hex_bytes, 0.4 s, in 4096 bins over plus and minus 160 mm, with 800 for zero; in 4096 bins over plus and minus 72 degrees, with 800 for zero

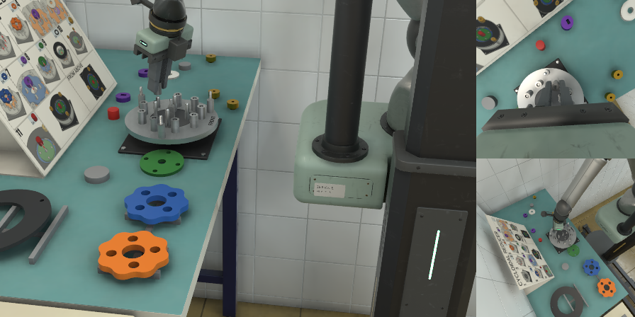R -152 522 1230, -19 97 15, 61 0 79, 15. Camera 614, 0 49 87, 100 -1 0

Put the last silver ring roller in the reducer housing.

7F18038438027F0812FFF
